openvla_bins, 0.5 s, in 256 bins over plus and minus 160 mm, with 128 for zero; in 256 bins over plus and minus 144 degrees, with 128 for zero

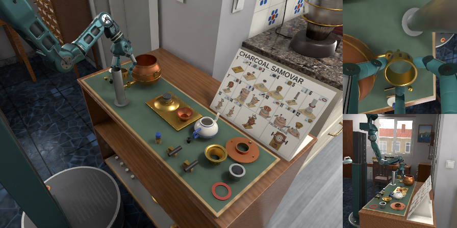R -238 -208 1201, -6 82 57, -100 -5 -4, 53, tips 0 -34 152, 31 18 152, -31 18 152. Base. Camera 778, 0 -74 -67

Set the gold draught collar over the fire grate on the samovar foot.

217 160 88 130 128 127 67 128 128 128 128 128 128 128 128 128 128 128 128
